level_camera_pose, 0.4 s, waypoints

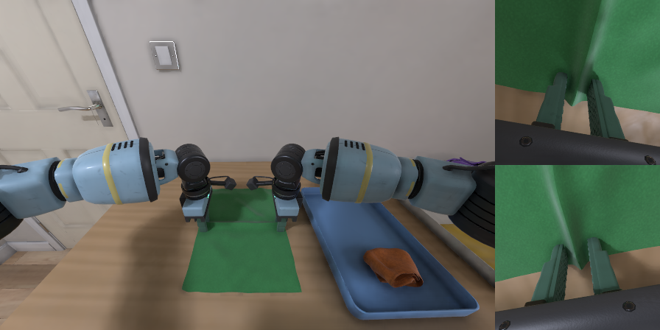R 95 402 321, 0 100 0, 0 0 100, 23. L -126 402 320, 0 100 0, 1 0 -100, 23. Base. Head 0 32. Camera 1175, 0 53 85, 100 0 0
R524600330500600500500500600023 L468600330500600500501500400023 B500500500 E500500

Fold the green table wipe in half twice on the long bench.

R524601330500600500499500600017 L468601330500600499501499400017
